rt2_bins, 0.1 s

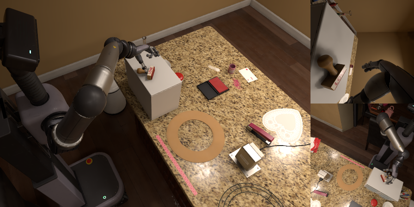R 514 -23 291, 41 -49 -77, 82 56 8, 81, tips 13 -11 103, 20 89 104, 5 90 105, -9 34 56. Camera 166 -666 1026, 29 50 -82, 87 -49 0

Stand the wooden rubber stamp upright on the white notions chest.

0 127 129 126 120 125 135 0 128 128 128 128 128 128 128 128 128 128 128 128
